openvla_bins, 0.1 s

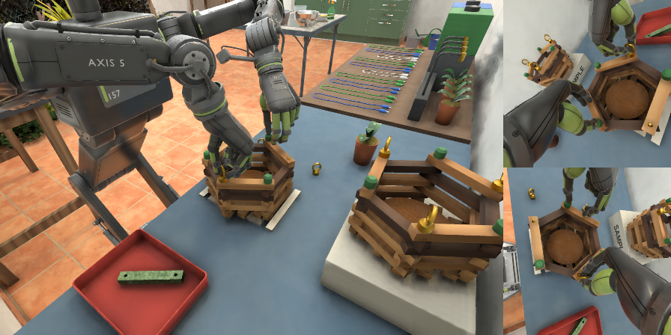R -61 4 534, -32 79 52, 92 13 37, 0, tips 15 41 123, 22 51 124, 6 61 124, -10 41 58, -21 41 53. L 52 -82 641, 1 79 62, -37 -57 73, 34, tips 15 -23 125, 24 -71 125, 7 -71 125, -10 -40 66, -21 -39 60. Base. Camera 482, -3 -78 -62

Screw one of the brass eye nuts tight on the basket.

128 128 127 130 164 155 0 128 128 128 128 128 128 128 128 128 128 129 127 128 129 126 128 128 128 128 128 128 88 128 128 128 128 128 128 128 128 128 128 128 128 128 128 128 128 128 128
